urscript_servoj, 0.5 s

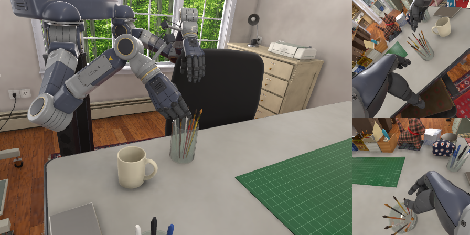R joints 60 58 -52 104 39 -86 85, 570 -316 202, 46 49 -74, 60 -79 -14, 5, tips 15 32 124, 16 61 125, 6 44 75, -10 40 66, -21 39 60. L joints 10 76 -49 86 66 -90 6, 498 -52 235, -1 -3 -100, -55 84 -2, 96, tips 15 12 123, 21 -106 124, 4 -106 125, -13 -107 122, -28 -104 102. Torso joints 529. Camera 696 -901 478, -23 87 -45, 95 30 9
servoj([1.0418, 1.0118, -0.9047, 1.8132, 0.6844, -1.5010, 1.4794]) # right
rq_move(242) # right
set_thumb([0.015, 0.032, 0.124]) # right
set_index([0.016, 0.061, 0.125]) # right
set_middle([0.006, 0.044, 0.075]) # right
set_ring([-0.010, 0.040, 0.066]) # right
set_little([-0.021, 0.039, 0.060]) # right
servoj([0.1715, 1.3254, -0.8529, 1.5017, 1.1478, -1.5701, 0.1038]) # left
rq_move(0) # left
set_thumb([0.015, 0.012, 0.123]) # left
set_index([0.021, -0.106, 0.124]) # left
set_middle([0.004, -0.106, 0.125]) # left
set_ring([-0.013, -0.107, 0.122]) # left
set_little([-0.028, -0.104, 0.102]) # left
set_torso([0.529])

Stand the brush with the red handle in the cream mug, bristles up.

servoj([1.0217, 0.9433, -0.9502, 1.8021, 0.6129, -1.4537, 1.4892]) # right
set_index([0.015, 0.061, 0.125]) # right
set_middle([0.006, 0.044, 0.074]) # right
set_ring([-0.010, 0.040, 0.065]) # right
set_little([-0.020, 0.039, 0.060]) # right
